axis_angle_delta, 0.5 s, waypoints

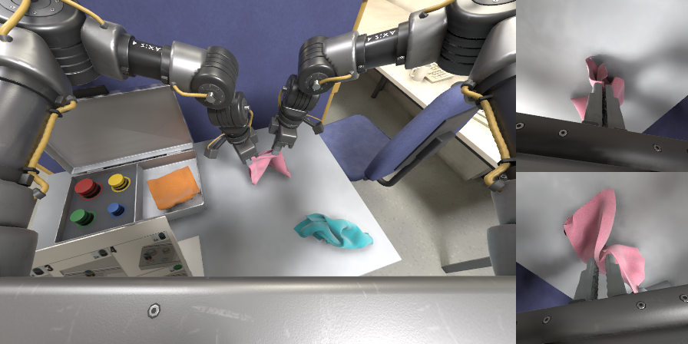R 534 -57 114, 0 22 -97, -100 2 0, 12. L 487 30 116, 8 -16 -98, 89 45 0, 3. Base. Head 0 56. Camera 121 0 598, 56 0 -83, 0 -100 0

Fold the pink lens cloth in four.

right position: -1.8 3.1 -4.6; rotation: -0.93 -0.30 -0.23 1.1; gripper: 0.7
left position: -1.9 3.8 -3.5; rotation: 0.92 0.40 -0.02 2.0; gripper: 0.1
base: 0.0 0.0 0.0
